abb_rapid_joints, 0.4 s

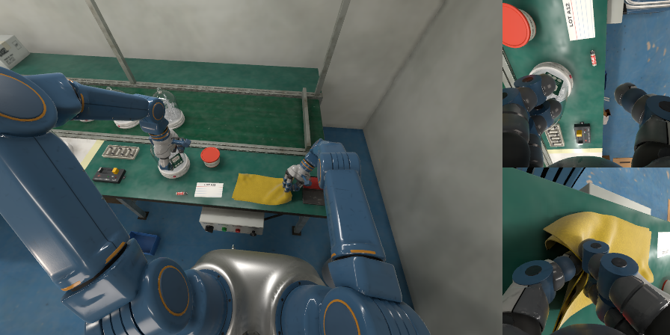R joints 2 92 -30 44 -140 -82 60, 499 -111 53, -45 53 -72, 4 82 57, 0, tips 0 -15 115, 16 1 116, -17 2 116. L joints 30 32 16 103 -39 47 10, 460 332 267, 0 0 -100, -100 0 0, 56, tips 0 40 116, 15 -39 117, -15 -38 117. Torso joints 277. Camera 52 7 850, 56 6 -83, 10 -99 0
T_ROB_R: MoveAbsJ [2.1,92.4,-30.1,44.0,-139.7,-81.5,60.2], vmax, fine, tool0;
T_ROB_R: g_MoveTo 0.0;
T_ROB_R: Set_thumb [0.0,-14.7,115.2];
T_ROB_R: Set_index [16.3,1.4,116.3];
T_ROB_R: Set_middle [-16.7,1.9,116.5];
T_ROB_L: MoveAbsJ [29.9,32.3,15.6,102.6,-38.8,46.6,10.2], vmax, fine, tool0;
T_ROB_L: g_MoveTo 56.0;
T_ROB_L: Set_thumb [0.0,40.0,115.9];
T_ROB_L: Set_index [15.1,-39.0,117.0];
T_ROB_L: Set_middle [-15.2,-38.2,117.2];
Set_torso [277.2];

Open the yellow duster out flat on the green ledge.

T_ROB_R: MoveAbsJ [-2.5,82.7,-28.8,62.3,-137.3,-70.6,64.6], vmax, fine, tool0;
T_ROB_R: Set_thumb [0.0,-11.4,113.6];
T_ROB_R: Set_index [15.3,-1.6,114.7];
T_ROB_R: Set_middle [-15.4,-0.6,115.4];
T_ROB_L: MoveAbsJ [29.8,32.3,15.6,102.6,-38.9,46.7,10.2], vmax, fine, tool0;
T_ROB_L: g_MoveTo 56.3;
T_ROB_L: Set_thumb [0.0,40.2,115.9];
T_ROB_L: Set_index [15.2,-39.0,117.0];
T_ROB_L: Set_middle [-15.0,-38.7,117.0];
